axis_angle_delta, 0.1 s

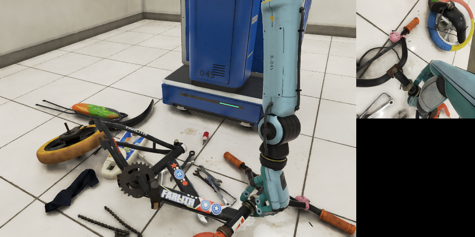R 799 319 79, 12 -55 -82, 22 82 -52, 19, tips 18 31 147, 19 81 148, 7 54 75, -12 51 67, -26 50 61. Camera 1316 386 695, -73 -42 -54, -49 87 -3

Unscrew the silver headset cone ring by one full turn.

position: 0.0 0.0 -0.1; rotation: 0.96 -0.28 -0.05 4.9; gripper: 0.5; thumb: 0.3 3.1 -1.1; index: 0.4 -2.8 -1.0; middle: 0.0 0.0 0.0; ring: 0.0 0.0 0.0; little: 0.1 -0.1 0.0
